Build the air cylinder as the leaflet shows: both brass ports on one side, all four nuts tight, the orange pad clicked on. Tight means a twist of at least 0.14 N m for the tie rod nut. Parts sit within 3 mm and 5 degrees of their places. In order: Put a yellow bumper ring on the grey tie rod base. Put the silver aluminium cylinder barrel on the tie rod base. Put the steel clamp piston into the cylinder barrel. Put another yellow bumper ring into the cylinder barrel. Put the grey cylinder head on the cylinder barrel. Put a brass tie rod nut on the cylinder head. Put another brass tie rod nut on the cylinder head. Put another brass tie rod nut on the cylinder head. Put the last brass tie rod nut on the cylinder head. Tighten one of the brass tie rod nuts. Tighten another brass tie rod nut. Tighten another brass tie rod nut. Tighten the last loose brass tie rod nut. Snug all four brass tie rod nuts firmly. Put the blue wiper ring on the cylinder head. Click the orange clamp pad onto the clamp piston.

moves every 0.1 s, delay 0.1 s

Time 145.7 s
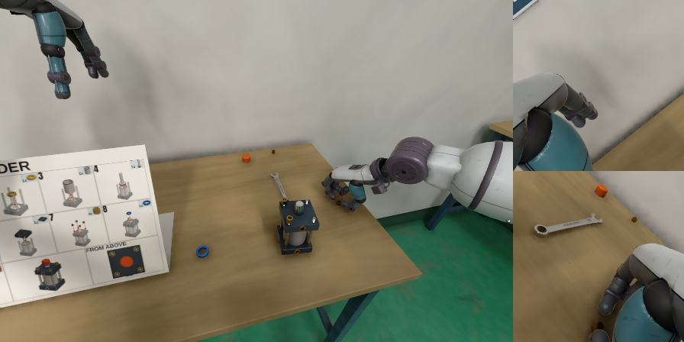C538 R568626371500600500443500582010t524537633i526580635m509554593e663552270 L413532370500600500508500400119t521514652i530370654m506370654e368566290

Ri501495500
Rt500502500i501495500
Rt500502500i501495500
Rt500503500i500495500
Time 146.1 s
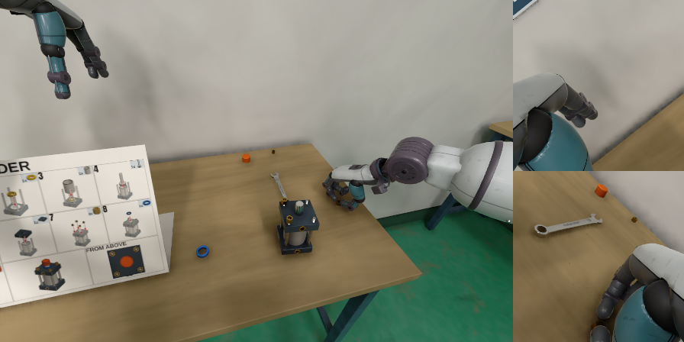C538 R568626371500600500443500582002t524542633i527573635m509554593e663552270 L413532370500600500508500400119t521514652i530370654m506370654e368566290

Rt500499500i500499500
Rt500502498i500498498m500500499
Ri501497498m500500497
Rt501504499i501496499m500499496
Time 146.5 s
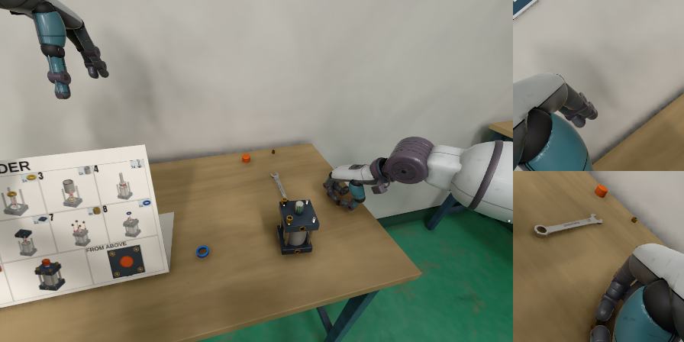C538 R568626371500600500443500582000t524542633i527570635m509554593e663552270 L413532370500600500508500400119t521514652i530370654m506370654e368566290

Rt501504499i501496499m500500496
Rt501505499m500500496
Rt501506498i501495497m500500496
Ri501494497m500500496
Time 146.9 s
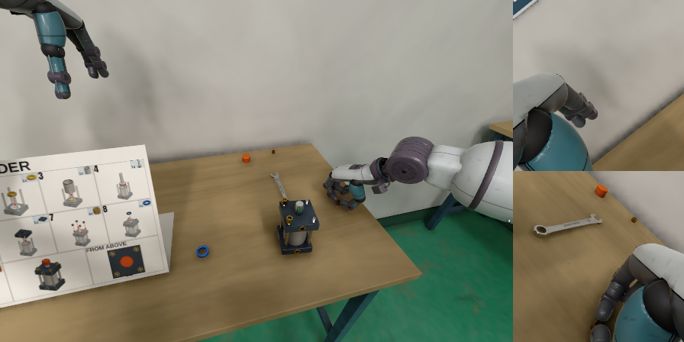C538 R568626371500600500443500582000t524542633i528570636m509554588e663552270 L413532370500600500508500400119t521514652i530370654m506370654e368566290

hold
Rt501507497i501493496m500501497
hold
Rt501508497i501492496m500501497
R500499500
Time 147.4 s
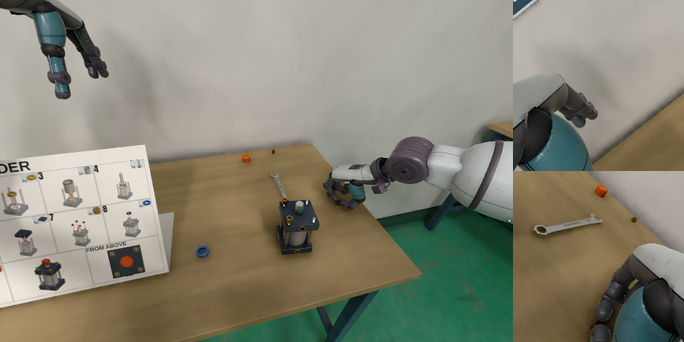C538 R568626371500600500443500582000t524543633i528570636m509555582e663552270 L413532370500600500508500400119t521514652i530370654m506370654e368566290

R500496500
R500491500t501509496i501491495m500500498e500494500
R500487500
R500483500
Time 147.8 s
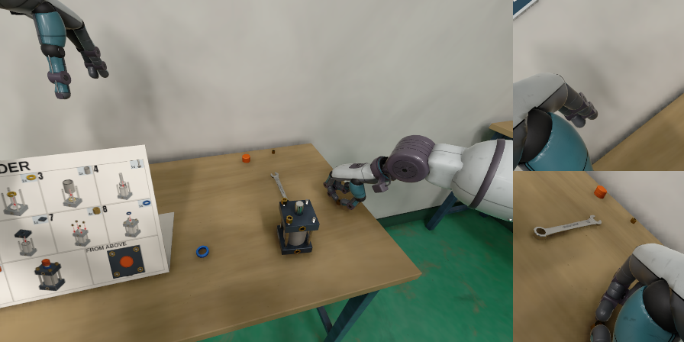C538 R568625371500600500443500582000t524543633i527570636m509556580e663551270 L413532370500600500508500400119t521514652i530370654m506370654e368566290

R500481500
R500483500
R500490500
R500495500
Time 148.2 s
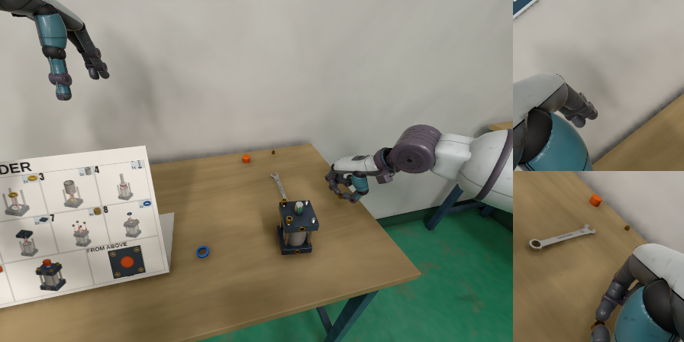C538 R568618371500600500443499582000t524543633i527570636m509556579e664550269 L413533370500600500508500400119t521514652i530370654m506370654e368566290

hold
hold
hold
R499494500
R496487498500499500500
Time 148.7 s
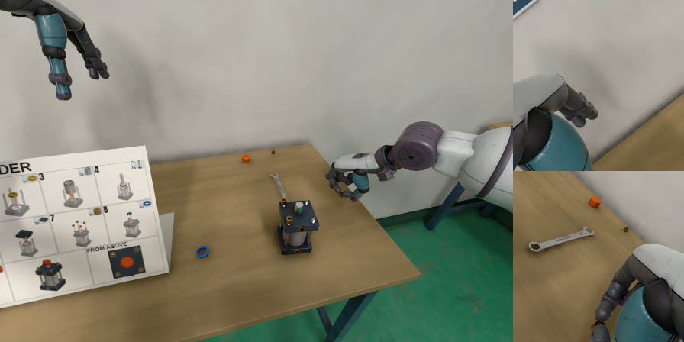C538 R568617371500600500443500582000t524543633i527570636m509556579e664549269 L413533371500600500508500400119t521514652i530370654m506370654e368566290

R487481491500497500500
R477479482500495499500
R467475475500493499500
R462472471499491500500e496491509
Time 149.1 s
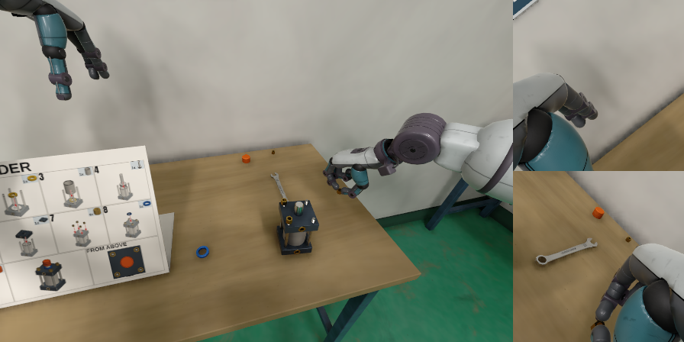C538 R563610368500600500440500580000t524543633i527570636m509556579e663548269 L413533371500600500508500400119t521514652i530370654m506370654e368566290

R459470469499490500500e493490513
R459470469499490500500e493491514
R462472472499491501500e493493514
R466475475499492501500
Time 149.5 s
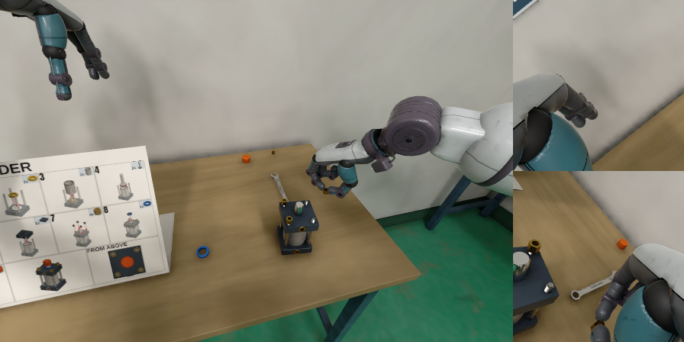C538 R547598356501600501430500571000t524543633i527570636m509556579e661545274 L413533371500600500508500400119t521514652i530370654m506370654e368566290

R473481480499494500500
R480488485499496500500
R488498492
R495505496500499501500
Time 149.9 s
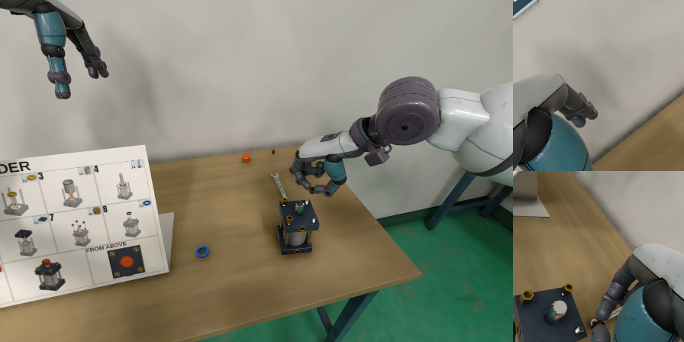C538 R536590347501600500424500565000t524543633i527570636m509556579e658542279 L413532370500600500508500400119t521514652i530370654m506370654e368566290

R499506499500499500500
hold
hold
hold
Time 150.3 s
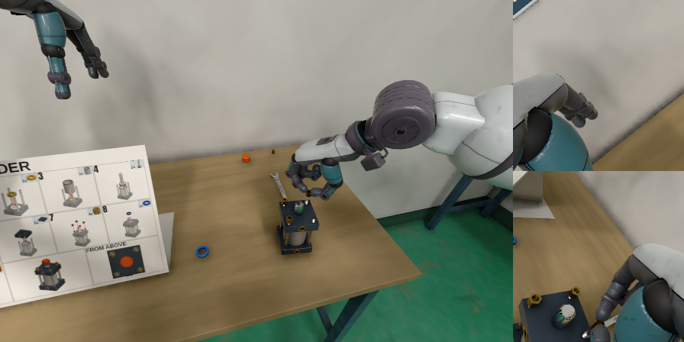C538 R534591346500600500423500564000t524543633i527570636m509556579e658543280 L413532370500600500508500400119t521514652i530370654m506370654e368566290

R500504499
R500507498
R500507497
R500505498
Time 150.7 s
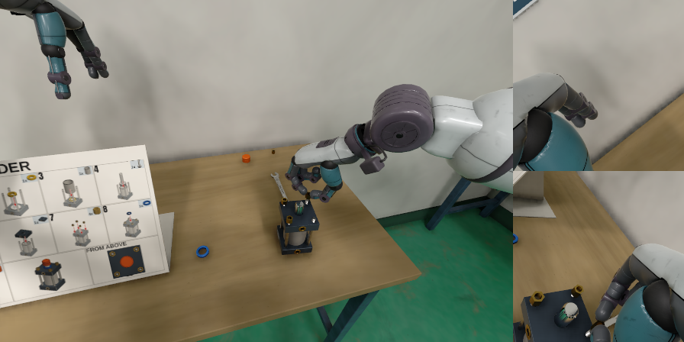C538 R534593345500600500423500564000t524543633i527570636m509556579e658543280 L413533370500600500508500400119t521514652i530370654m506370654e368566290

R500505500
R499504502
R499504503
R499504502
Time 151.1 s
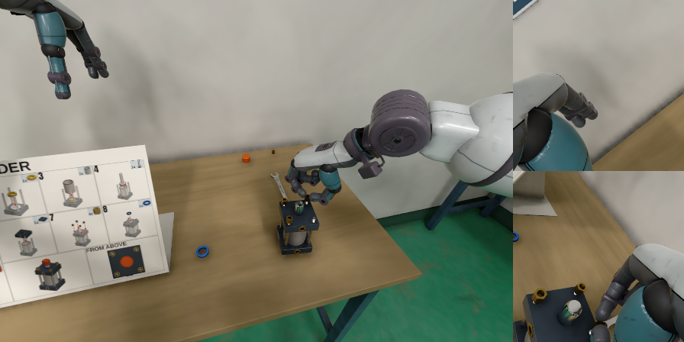C538 R534595345500600500423500564000t524543633i527570636m509556579e658544280 L413532370500600500508500400119t521514652i530370654m506370654e368566290

R500503501
R500502500
R500502499
R500502498
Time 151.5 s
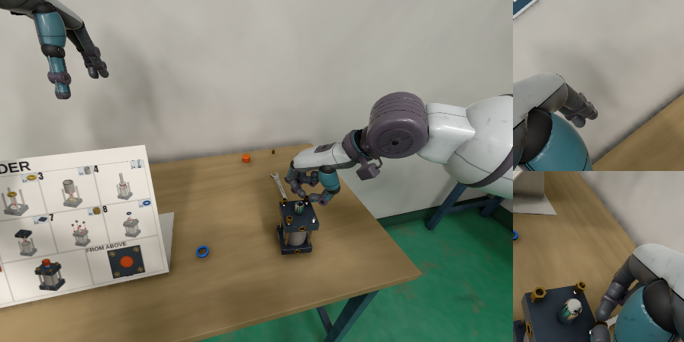C538 R534596346500600500423500564000t524543633i527570636m509556579e658545280 L413532370500600500508500400119t521514652i530370654m506370654e368566290

R500502499
hold
hold
Rt501507497i501493496
Rt500502499i500498499
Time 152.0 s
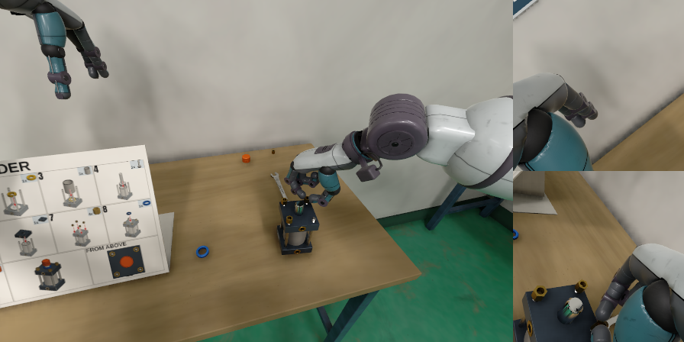C538 R534596346500600500423500564000t523542633i527571636m509556579e658545280 L413533370500600500508500400119t521514652i530370654m506370654e368566290

Rt500499500i500501500
hold
Rt500498500i500501500
Rt500498500i500502500
Rt500496500i499503500
Rt500496500i499507500m500499504
Rt501498500m500499508
Rt501500500i500503499m500498509
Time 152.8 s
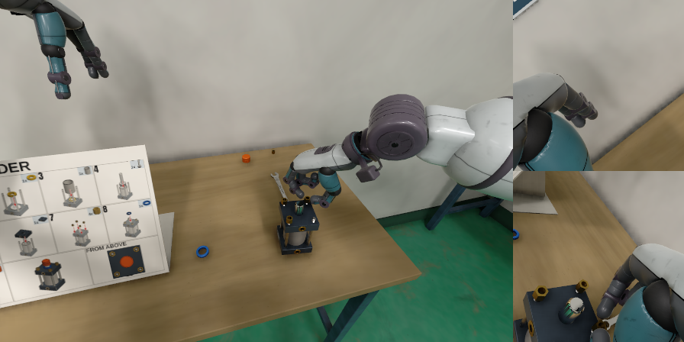C538 R534597345500600500423500564007t523538633i526576636m509555581e658545280 L413533370500600500508500400119t521514652i530370654m506370654e368566290

Rm500500508
Rm500500506
hold
hold
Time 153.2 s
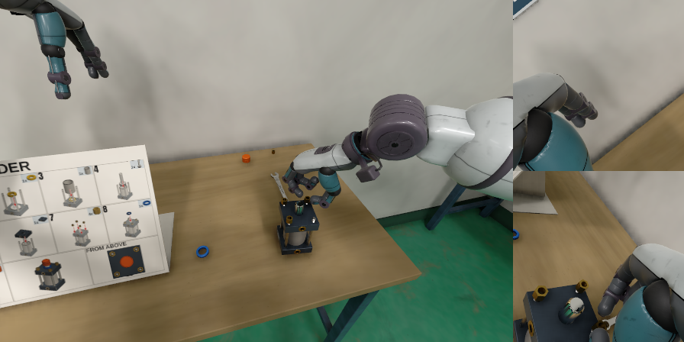C538 R534597346500600500423500564007t524538633i526578635m509554591e658545280 L413533370500600500508500400119t521514652i530370654m506370654e368566290

R500492500
R500484501m500500501
R500476503500501500500e499489502
R499474506500503500500t500498500i499502500e498488504
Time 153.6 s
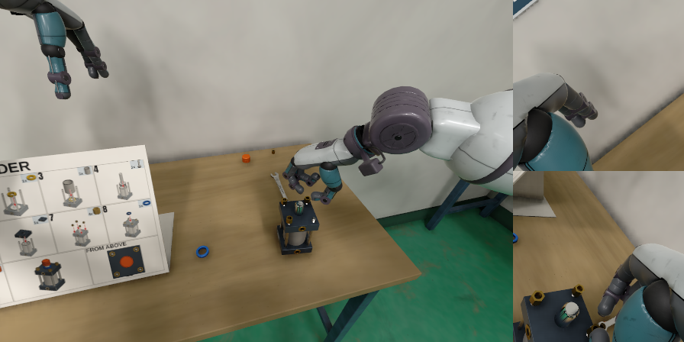C538 R534592346500600500423500564007t524538633i526578635m509554593e658544280 L413533370500600500508500400119t521514652i530370654m506370654e368566290

R498482514500507500500e494492509
R497495523500511500500e490497514
R496506532500515500500
R495509538500518500500
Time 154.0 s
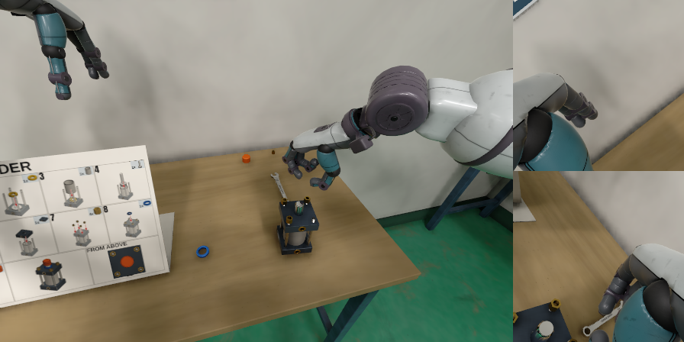C538 R533587353500600500431500573010t524537633i526580635m509554593e656541284 L413533370500600500508500400119t521514652i530370654m506370654e368566290

R495511540500520500500
R495510541501520500500
R495509541501520500500e478502525
R495510540501520499500e476501526
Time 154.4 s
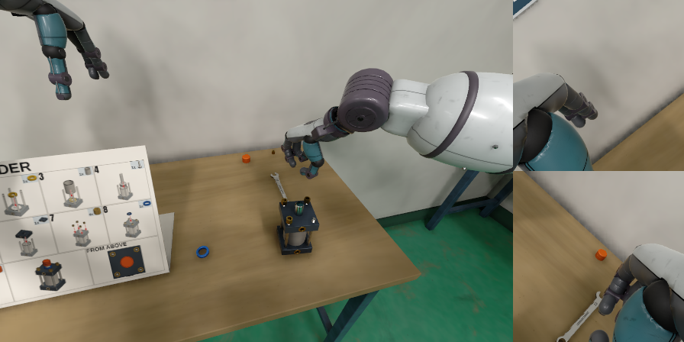C538 R531591369500600499453501589010t524537633i526580635m509554593e648543293 L413533370500600500508500400119t521514652i530370654m506370654e368566290

R495510540501519499500e476502525
R495510540501519500500e475504524
R495510541501520500500e472504525
R495510541501520499500e472504524
